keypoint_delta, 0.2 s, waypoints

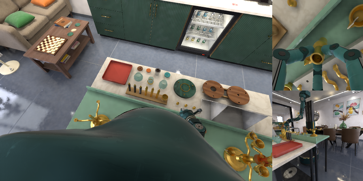R 322 850 222, -2 96 26, -3 26 -96, 19, tips 0 -16 151, 15 9 152, -17 10 152. Base. Camera 1718, 0 89 46, 100 0 0

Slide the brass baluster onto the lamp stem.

R500494500499504486500496514t500513494i480491489m522488487 B500500500
